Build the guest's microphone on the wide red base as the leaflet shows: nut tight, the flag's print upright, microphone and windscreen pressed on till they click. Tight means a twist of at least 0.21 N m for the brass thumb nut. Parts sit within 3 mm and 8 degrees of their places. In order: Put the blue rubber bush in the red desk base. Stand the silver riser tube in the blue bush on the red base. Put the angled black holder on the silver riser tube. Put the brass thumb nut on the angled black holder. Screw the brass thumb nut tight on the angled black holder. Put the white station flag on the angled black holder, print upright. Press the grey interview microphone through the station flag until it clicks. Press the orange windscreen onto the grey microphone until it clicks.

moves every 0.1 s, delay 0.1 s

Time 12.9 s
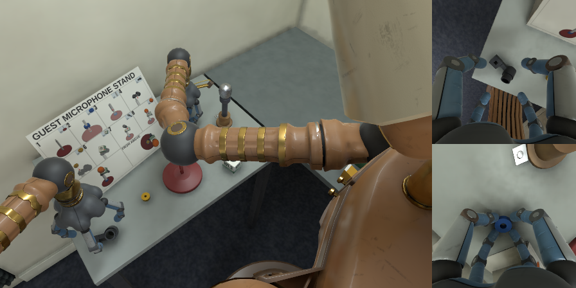C554 R466738462500600500455500411039t500472679i530500679m500530679r470500679e479648360 L409716337500600500463500593107t500563678i563500678m500437678r437500678e395613238

Rt500505500i495500500m500495500r506500500
Rt500500499i494500500m500494500r501500500
Rt500503498i496500498m500495498r505500498
Rt500508496i490500494m500489494r512500494
R501492500t500511496i488501493m500487493r515500493
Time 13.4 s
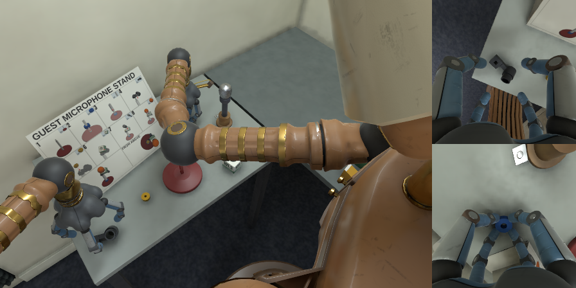C554 R466738462500600500455500411034t500473679i527500679m500527679r472500680e479648360 L409716337500600500463500593107t500563678i563500678m500437678r437500678e395613238

R501478499
R502464494500499500500t500509496
R502454487500498500500
R502452479500497500500t500509495i488500494m500487493r514499493
R502454472500496500500t500510495i486500493m500485492r516499492e495482474
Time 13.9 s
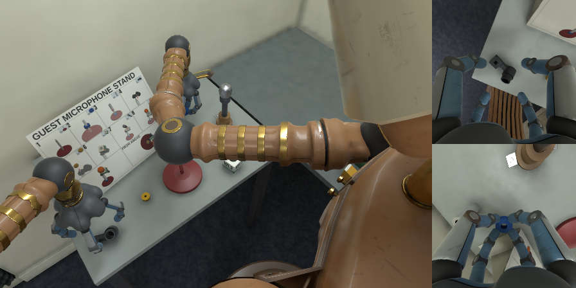C554 R466718457499600501458500409033t500475679i526500678m500527679r472500679e476638353 L409716337500600500463500593107t500563678i563500678m500437678r437500678e395613238

R502458467499497500500t500512494i484500492m500483491r518499491
R503463462499497499500r519500491
R503466458499496499500
R503469456499496499500
R503473453499497499500
